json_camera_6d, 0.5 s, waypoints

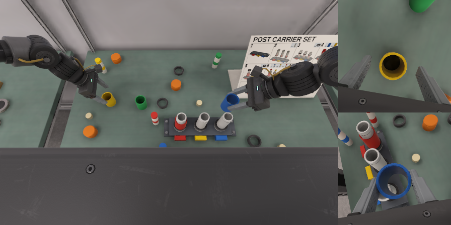R 238 -44 588, -60 24 76, 15 -90 40, 51. L -304 -88 728, 34 36 87, 10 90 -41, 78. Base. Camera 714, 0 -41 -91
{"right": {"position": [0.238, -0.044, 0.588], "rotation": [-0.782, -0.356, -0.511, 0.151, -0.904, 0.399], "gripper": 0.051}, "left": {"position": [-0.304, -0.088, 0.728], "rotation": [0.936, -0.229, -0.268, 0.102, 0.904, -0.415], "gripper": 0.078}, "base": [0.000, 0.000, 0.000]}

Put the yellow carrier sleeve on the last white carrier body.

{"right": {"position": [0.242, -0.009, 0.574], "rotation": [-0.782, -0.316, -0.537, 0.085, -0.908, 0.411], "gripper": 0.041}, "left": {"position": [-0.304, -0.089, 0.728], "rotation": [0.936, -0.229, -0.268, 0.102, 0.904, -0.415], "gripper": 0.078}, "base": [0.001, 0.000, 0.000]}
